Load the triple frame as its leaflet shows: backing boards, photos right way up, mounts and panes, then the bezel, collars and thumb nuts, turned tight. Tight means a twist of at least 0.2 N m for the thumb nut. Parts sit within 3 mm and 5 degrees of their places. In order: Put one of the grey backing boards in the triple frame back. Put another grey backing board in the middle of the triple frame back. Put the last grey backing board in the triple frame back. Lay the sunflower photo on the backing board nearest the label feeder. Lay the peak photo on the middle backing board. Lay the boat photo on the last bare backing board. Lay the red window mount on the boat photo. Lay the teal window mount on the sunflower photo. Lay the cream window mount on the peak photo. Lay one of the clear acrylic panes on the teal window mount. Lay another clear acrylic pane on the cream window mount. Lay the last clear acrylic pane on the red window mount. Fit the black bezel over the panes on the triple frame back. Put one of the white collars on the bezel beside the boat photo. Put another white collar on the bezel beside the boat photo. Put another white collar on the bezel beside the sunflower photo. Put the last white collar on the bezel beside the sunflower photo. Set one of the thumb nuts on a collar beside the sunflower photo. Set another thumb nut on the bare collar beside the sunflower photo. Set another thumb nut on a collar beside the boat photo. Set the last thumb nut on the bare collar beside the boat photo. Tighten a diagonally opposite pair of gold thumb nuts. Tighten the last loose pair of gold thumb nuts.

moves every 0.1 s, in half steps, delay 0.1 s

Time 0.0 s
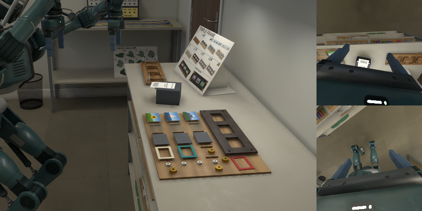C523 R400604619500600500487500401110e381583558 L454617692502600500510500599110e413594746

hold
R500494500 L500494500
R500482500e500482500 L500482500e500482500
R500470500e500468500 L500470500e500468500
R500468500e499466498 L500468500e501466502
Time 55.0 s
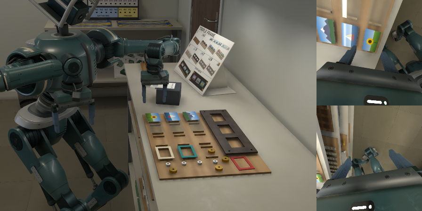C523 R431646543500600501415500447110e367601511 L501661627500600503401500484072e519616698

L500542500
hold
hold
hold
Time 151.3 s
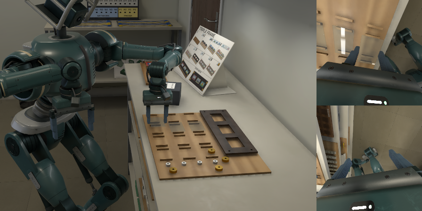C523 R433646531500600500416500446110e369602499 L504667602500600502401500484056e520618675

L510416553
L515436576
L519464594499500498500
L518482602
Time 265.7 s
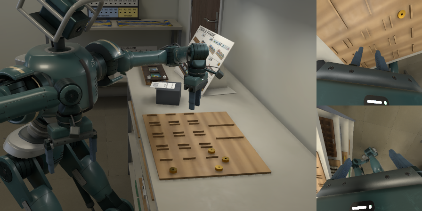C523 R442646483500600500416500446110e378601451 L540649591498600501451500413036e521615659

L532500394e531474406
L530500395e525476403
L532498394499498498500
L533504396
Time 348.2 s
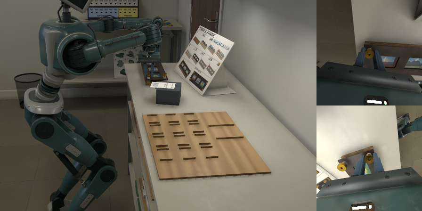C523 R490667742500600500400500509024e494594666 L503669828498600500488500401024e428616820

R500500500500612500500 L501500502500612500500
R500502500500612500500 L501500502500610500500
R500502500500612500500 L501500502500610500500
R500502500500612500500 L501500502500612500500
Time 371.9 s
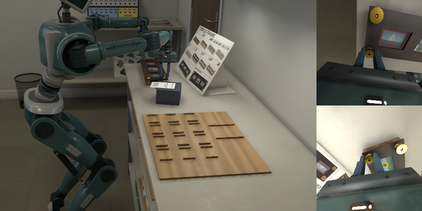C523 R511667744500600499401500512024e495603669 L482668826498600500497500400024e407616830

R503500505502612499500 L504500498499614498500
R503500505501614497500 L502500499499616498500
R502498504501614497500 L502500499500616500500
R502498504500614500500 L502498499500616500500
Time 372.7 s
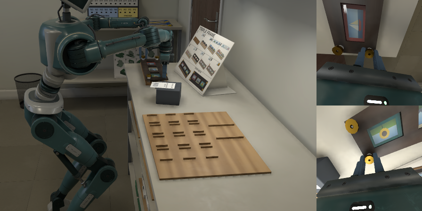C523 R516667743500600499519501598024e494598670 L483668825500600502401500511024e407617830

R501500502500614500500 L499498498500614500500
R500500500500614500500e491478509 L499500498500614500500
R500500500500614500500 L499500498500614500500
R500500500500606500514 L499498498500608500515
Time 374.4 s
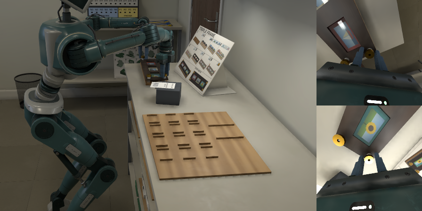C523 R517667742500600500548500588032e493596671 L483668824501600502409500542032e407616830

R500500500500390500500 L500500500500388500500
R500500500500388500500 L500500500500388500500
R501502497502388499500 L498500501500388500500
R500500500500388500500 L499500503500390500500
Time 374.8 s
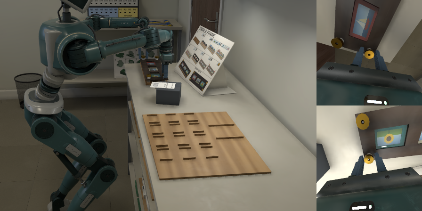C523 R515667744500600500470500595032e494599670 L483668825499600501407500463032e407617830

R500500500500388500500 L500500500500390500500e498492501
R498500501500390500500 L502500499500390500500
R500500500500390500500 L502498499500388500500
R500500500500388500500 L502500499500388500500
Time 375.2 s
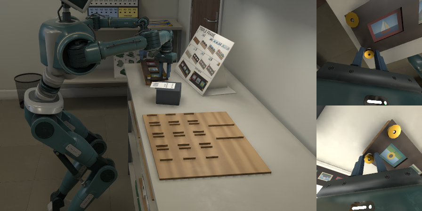C523 R512667745500600500410500544032e495601669 L482668825498600500461500408032e407616830

R502502499500388500500 L500500500500388500500
R502502499500388500500 L500500500500388500500
R500500500500388500500 L500500500500388500500
R500500500500390500500 L500500500500390500500
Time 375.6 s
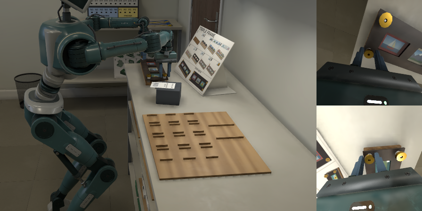C523 R510667743500600500406500466032e495604669 L482668825499600499540500409032e407616830

R500500500500388500500e501504502 L500500500500388500500
R500500500500388500500 L500500500500388500500
R500498500500388500500 L500500500500388500500
R500500500500388500500 L500500500500388500500e498492501
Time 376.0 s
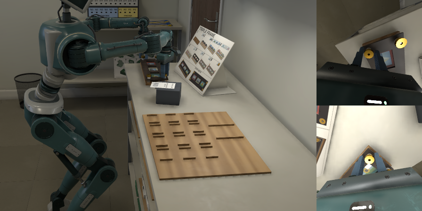C523 R510667740500600500460500408032e495605669 L482668825500600498594499466032e407617830

R500498500500388500500 L500498500500388500500
R500500500500390500500 L498498501500388500500
R500500500500390500500 L498500501498390501500
R499502498498388501500 L500500500498388501500
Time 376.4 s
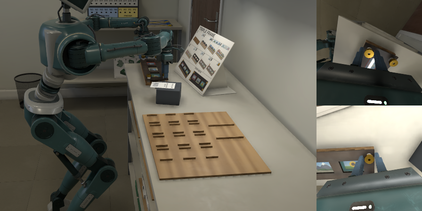C523 R512667738500600501538501408032e496607668 L481668825501600499589499545032e407616830

R499500498498396501500e499498498 L502500499500396500500
R500500500500432500500 L502500499500432500500
L500502500500474500500
R500500500500496500500
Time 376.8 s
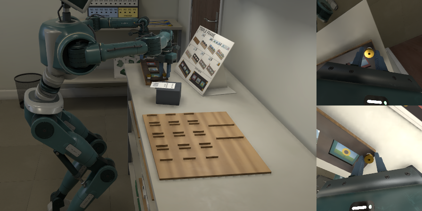C523 R514667737500600500584500445032e496607668 L482668824502600499549500587032e407617830

R500500500500500500487 L500500500500500500487
hold
hold
hold
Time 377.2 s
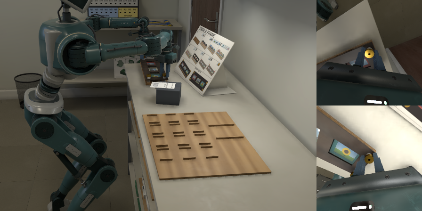C523 R514667737500600500584500446024e496607668 L482668824502600499548500588024e407617830

hold
R500500500500500500493 L500500500500500500493
R500500500500500500504 L500500500500500500504
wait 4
R500500500500546500500 L500500500500546500500
R500500500500590500500 L500500500500590500500
R500500500500610500500 L500500500500612500500
R500500500500610500500 L500500500500610500500
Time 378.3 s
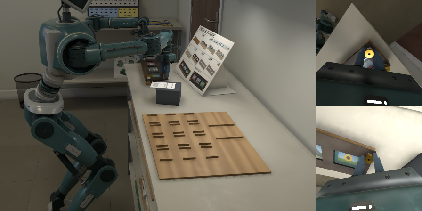C523 R512667738500600500555500417024e496607668 L481668824501600498579500561024e407617830

R500500500500612500500 L500500500500612500500
R500500500500612500500 L501500502502612499500
R500500500500612500500 L501500502502612499500
R500500500500610500500e498488505 L501500502500610500500
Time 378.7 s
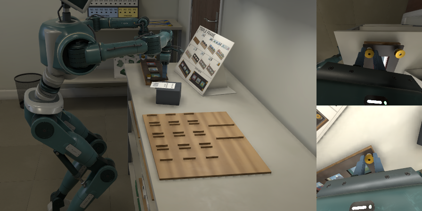C523 R510667739500600500478500402024e496606668 L481668825500600498599500484024e407617830

R500500500500612500500 L503502501500612500500e500494500
R500500500500612500500 L503502501500612500500
R498500501500612500500 L503502501499612498500
R498500501500612500500 L503502501499612498500
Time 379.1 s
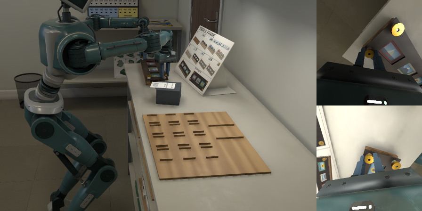C523 R510667742500600500414500448024e495604669 L481668825498600499557500418024e407616830

R498500501500612500500 L503502501499612498500
R498500501500612500500 L503502501499612498500
R498500501500612500500 L504500500499612498500
R498500501500612500500 L504500500499612498500
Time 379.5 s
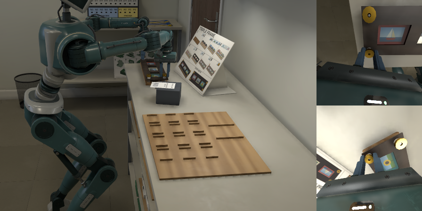C523 R512667744501600500404501527024e495602669 L482668826498600500480500402024e407617830

R498502501500610500500 L502500499499612498500e498494501
R500502500500612500500e496484505 L502500499499612498500
R498502501500612500500 L501500497500612500500
R498502501500612500500 L501500497500612500500
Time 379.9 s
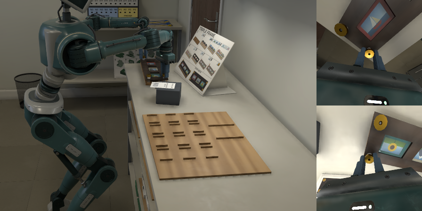C523 R514667745500600500452500588024e494600669 L483668825499600501416500446024e407616830

R498502501500612500500 L499500498500612500500
R500502500500612500500 L499500498500612500500
R500502500500610500500 L499502498500612500500
R500502500500612500500 L498502496500614500500
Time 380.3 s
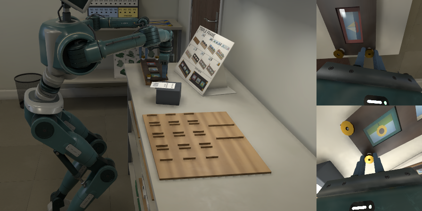C523 R517667743500600500531500595024e494598670 L483668825501600502403500524024e407616830

R500502500500612500500 L498502496500612500500
R500502500500612500500 L498502496498612501500e498492501
R500502500500612500500 L498502496499612503500
R500502500500604500515 L498500496501606502515
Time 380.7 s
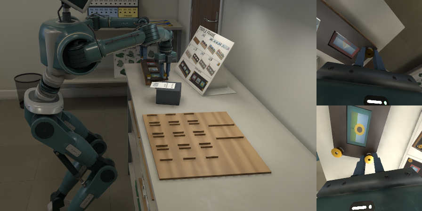C523 R517667740500600500590500543024e493595671 L482668824502600501450500587024e407616830

R500502500500566500508 L498500496500566500508
R500502500500526500500 L499500498500526500500
hold
hold
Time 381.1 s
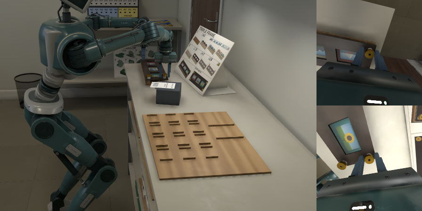C523 R516667739500600500600500505032e492594671 L482668824503600500488500599032e407616830

hold
R500500500500456500500 L500500500500454500500
R501500502500410500500 L500500500500410500500
R501500502500390500500 L500500500498390501500
R500498500500388500500e503506496 L500500500498390501500
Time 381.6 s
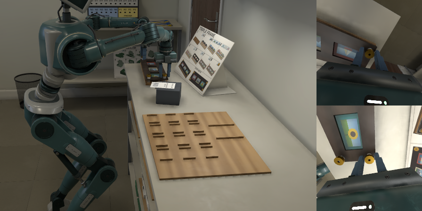C523 R517667740500600500594501535032e493595671 L482668824502600501458500591032e407616830

R500500500500388500500 L503500501500388500500
R500500500500388500500 L503500501500388500500
R500502500500390500500 L500500500500388500500
R500500500500388500500 L500502500500388500500
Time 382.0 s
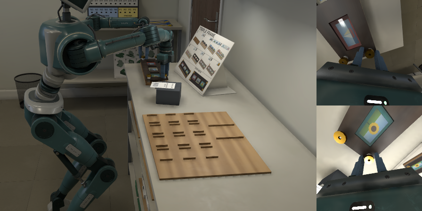C523 R517667743500600499540501592032e494597671 L483668824501600502406500533032e407616830

R500500500500388500500 L500502500500388500500
R500500500500388500500 L501500502500388500500e500498500
R499500498500388500500 L498500501500388500500
R498500501500390500500 L498500501500390500500
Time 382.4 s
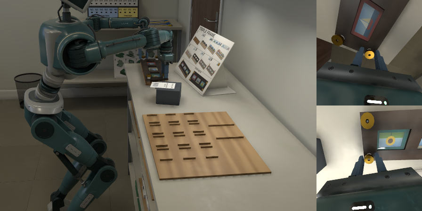C523 R515667745500600499460501592032e494600670 L483669825499600502411500454032e407617830

R500500500500388500500 L498502501500388500500
R500500500500388500500 L500500500500388500500
R500500500501390502500 L500500500500390500500e498492501
R500500500501388502500 L500500500500388500500
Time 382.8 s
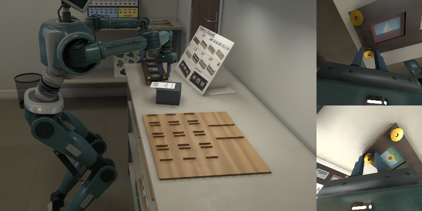C523 R512667745501600500406501535032e495602669 L482669826498600500471500404032e407617830

R500500500500388500500 L500498500500388500500
R500500500500388500500 L500498500500388500500
R500500500500390500500 L500500500500390500500
R500500500500388500500e500502496 L500500500500388500500
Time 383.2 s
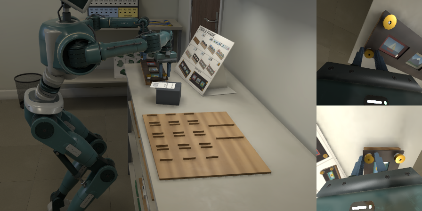C523 R510667743500600500410500456032e495604669 L482669826498600499550500413032e407616830

R500500500500388500500 L500500500500388500500
R500500500500388500500 L500500500500388500500
R500500500500390500500 L500502500500388500500
R499500498500388500500 L500502500500388500500
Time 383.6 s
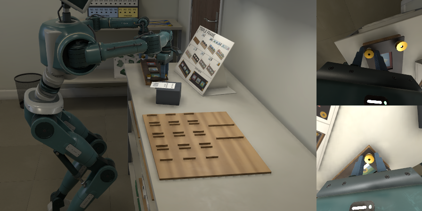C523 R510667740500600500469500405032e495606669 L482669825500600498597500476032e407617830

R500500500500388500500 L500500500500390500500
R500502500500388500500 L499500498500388500500e500498500
R500502500500388500500 L500500500500388500500
R500502500500396500500 L500500500500396500500
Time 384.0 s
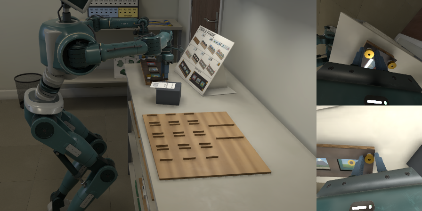C523 R512667738500600500547500412032e496607668 L481669825501600499585500553032e407618830

R501500502500434500500 L500500500500434500500
R501498502500474500500 L500502500500474500500
hold
R500500500500500500487 L500500500500500500487
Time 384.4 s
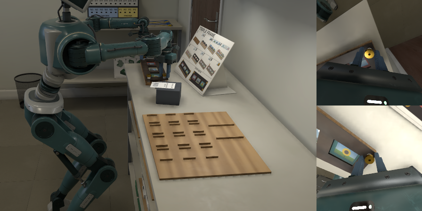C523 R514667738500600500584500445032e496608668 L482669824502600500549499587032e407618830

hold
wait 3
R498500501500500500493 L500500500498500501493
R498500501500500500504 L500500500498500501504
hold
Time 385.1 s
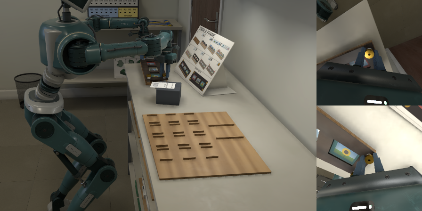C523 R514667738500600500584500445024e496608668 L482669824502600499549500587024e407618830

L500500500500500500500
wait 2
R497500499500544500500 L500500500500544500500
R499500498500590500500 L500500500500590500500
R497500499500610500500 L500500500500612500500
R497500499500612500500e498488501 L500498500500612500500e500492500
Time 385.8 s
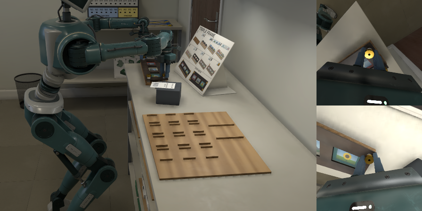C523 R513667738500600500563500423024e496607668 L481669825501600499573500568024e407618830

R497500499501614502500 L500498500500612500500
R499498498501614502500 L500500500500612500500
R497500499501614502500 L500500500500612500500
R498500501500612500500 L500500500500610500500
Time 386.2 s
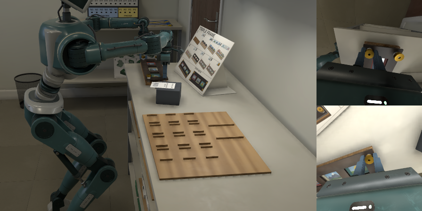C523 R510667739500600500488500401024e496606668 L481669825500600498600500494024e407617830

R498500501500614500500 L500500500500612500500
R497498499500614500500 L500500500500612500500
R497498499501612502500 L502500499500612500500
R500498500501612502500 L502500499500612500500
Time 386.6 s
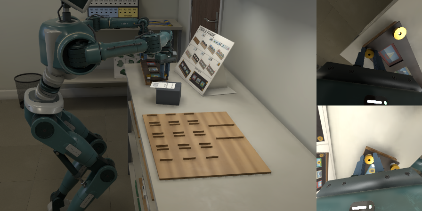C523 R510667742500600500420500440024e495605668 L482669826499600499565500424024e407617830

R500498500500612500500e497486504 L500498500500612500500e501492502
R500498500500612500500 L500498500500612500500
R500498500500612500500 L499498498500612500500
R500498500500612500500 L499498498500612500500
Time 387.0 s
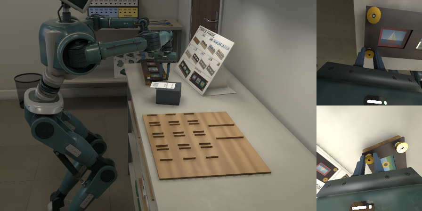C523 R511667744500600500401500516024e495603669 L482669826498600500490500400024e407616830

R503498501500612500500 L499498498500612500500
R503498501500612500500 L499498498500612500500
R503498501500612500500 L502498499500612500500
R501498502500612500500e495482507 L502498499500612500500
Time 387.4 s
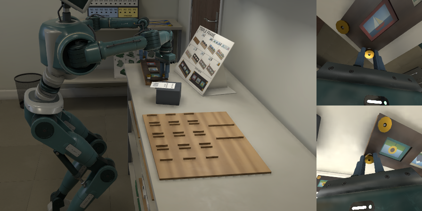C523 R514667745500600500444500583024e495601669 L483669825499600502422500438024e407617830

R502498499500612500500 L502498499500610500500
R500498500499612498500 L502498499500612500500
R500498500499612498500 L502498499500612500500e504492500
R500498500500612500500 L502498499500612500500
